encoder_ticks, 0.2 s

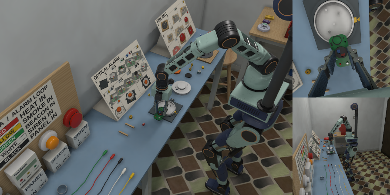R joints -65 45 -25 98 27 43 104, 388 377 871, 0 1 -100, -98 -21 0, 34. Torso joints 380. Base. Camera -194 1249 2046, 43 -55 -71, -79 -61 -1
1312,2562,1762,3160,2354,2535,3230,34,380,0,0,2048

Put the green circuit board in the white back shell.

1348,2539,1757,3220,2366,2502,3207,26,380,0,0,2048
